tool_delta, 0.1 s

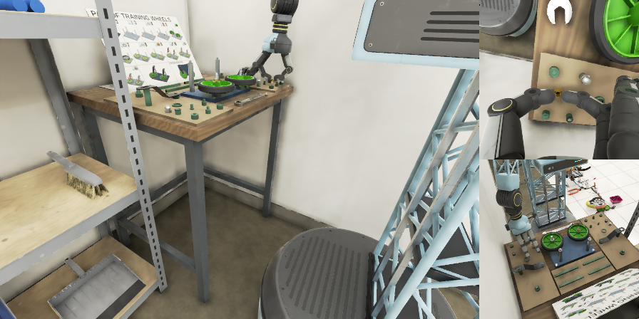R 145 172 1027, -6 100 3, -92 -7 38, 10, tips 0 -19 158, 30 110 169, 0 14 160, -30 107 171. Base. Camera 1012, 2 49 87, 100 -3 0

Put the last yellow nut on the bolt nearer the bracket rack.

R505504472502500488490t500502499i500502499m500496498r500504497
